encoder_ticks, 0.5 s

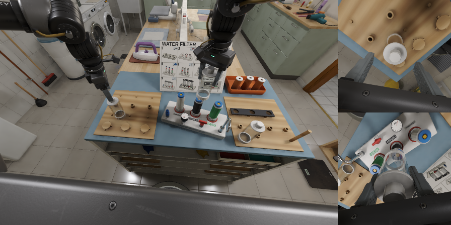R joints 129 10 -121 94 -64 37 -152, 533 -115 1155, 0 -1 -100, 59 80 -1, 56. L joints 121 40 -122 108 -72 19 94, 508 319 1071, 0 0 -100, -87 -50 0, 77. Torso joints 780. Camera 124 6 1467, 59 5 -80, 9 -100 0
3515,2162,666,3120,1318,2465,320,56,3425,2506,660,3274,1225,2263,3115,77,780

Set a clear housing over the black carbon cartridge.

3505,2149,668,3115,1326,2456,316,46,3425,2506,660,3274,1225,2263,3115,77,780
